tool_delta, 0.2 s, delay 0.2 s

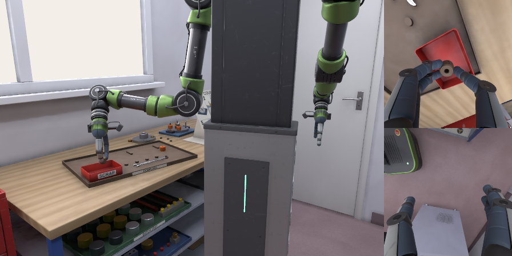R 628 391 1397, 0 100 0, 35 0 94, 126, tips 0 -75 146, 12 74 147, -12 74 147. L -346 360 1052, 0 100 0, 13 0 -99, 19, tips 0 18 145, 12 -18 146, -12 -18 146. Base. Camera 436, 0 23 97, 100 1 0

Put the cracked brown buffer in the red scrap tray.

L495499539500500500485t500491497i500508497m500508498 B500500500
